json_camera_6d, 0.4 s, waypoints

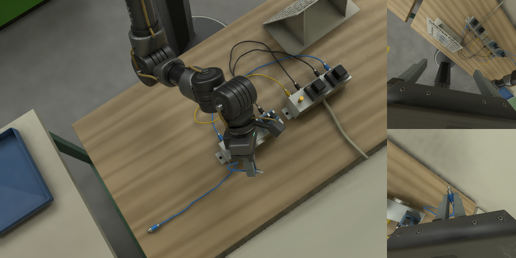R 141 97 854, 27 79 56, -24 61 -75, 12. L 312 -489 663, 8 25 96, -48 86 -18, 110. Base. Camera 1111, -8 -25 -96
{"right": {"position": [0.141, 0.097, 0.854], "rotation": [0.934, -0.067, -0.351, -0.239, 0.615, -0.752], "gripper": 0.012}, "left": {"position": [0.312, -0.489, 0.663], "rotation": [0.871, 0.451, -0.193, -0.484, 0.855, -0.184], "gripper": 0.110}, "base": [0.000, 0.000, 0.000]}

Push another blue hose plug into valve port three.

{"right": {"position": [0.083, 0.128, 0.848], "rotation": [0.929, 0.025, -0.369, -0.314, 0.579, -0.752], "gripper": 0.000}, "left": {"position": [0.312, -0.489, 0.663], "rotation": [0.871, 0.451, -0.194, -0.484, 0.856, -0.184], "gripper": 0.110}, "base": [0.000, 0.000, 0.001]}
